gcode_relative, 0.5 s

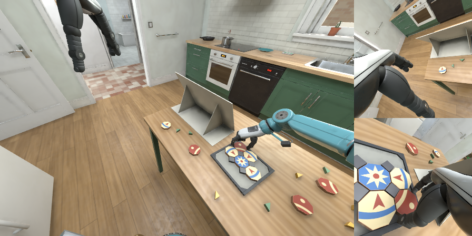R 570 -239 29, 0 0 -100, 11 99 0, 39, tips 15 10 124, 15 82 125, 6 45 63. L 401 236 468, 0 0 -100, -100 0 0, 96, tips 15 12 123, 21 -106 124, 4 -106 125. Base. Camera 154 16 541, 73 14 -67, 19 -98 0

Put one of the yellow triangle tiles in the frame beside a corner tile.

T1 G91 G1 X-16.7 Y9.9 Z27.8 A0.0 B-0.1 C1.3 S26.3
T1 M100 (thumb) -0.1 10.0 0.0
T1 M100 (index) 0.0 -9.7 0.0
T1 M100 (middle) 0.0 -1.0 11.1
